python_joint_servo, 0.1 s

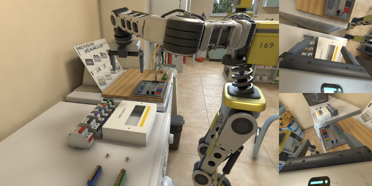R joints 50 74 -61 104 -33 60 -86, 399 -195 1041, 2 93 -37, 100 -3 0, 110. L joints 96 67 -88 103 -74 83 -45, 440 273 1066, 6 -31 -95, -99 -16 -1, 110. Torso joints 462. Base. Camera 100 948 1277, 36 -85 -39, -92 -39 -1
right.servo_j([0.866, 1.290, -1.059, 1.807, -0.584, 1.054, -1.499])
right.gripper.move(0.110)
left.servo_j([1.670, 1.166, -1.533, 1.789, -1.290, 1.455, -0.783])
left.gripper.move(0.110)
torso.move(0.462)
base.move(0.000, 0.000, 0.000)

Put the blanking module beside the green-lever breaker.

left.servo_j([1.695, 1.208, -1.510, 1.867, -1.263, 1.493, -0.742])
